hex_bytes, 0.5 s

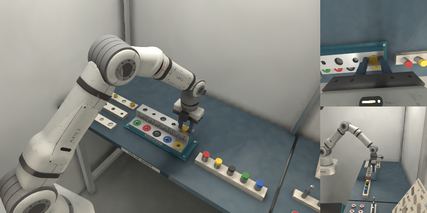R 143 754 706, 0 100 1, 83 0 -56, 36. Base. Camera 850, 3 67 74, 100 -5 0

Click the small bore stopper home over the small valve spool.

83162A68B800800800ACE800800800
